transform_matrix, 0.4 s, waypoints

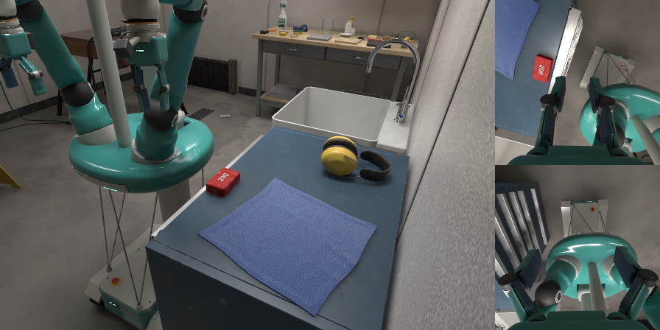R 365 66 228, 0 0 -100, 0 -100 0, 96. L 292 402 238, 9 9 -99, 30 -95 -6, 34. Camera 777 876 491, -76 -38 -53, -46 89 2
right matrix: 1.000 0.001 -0.001 0.365 0.001 -1.000 0.000 0.066 -0.001 0.000 -1.000 0.228; gripper: 0.096
left matrix: 0.950 0.300 0.088 0.292 0.292 -0.952 0.094 0.402 0.112 -0.063 -0.992 0.238; gripper: 0.034

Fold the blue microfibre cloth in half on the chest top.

left matrix: 0.733 0.661 0.162 0.321 0.612 -0.745 0.266 0.474 0.296 -0.096 -0.950 0.178; gripper: 0.030
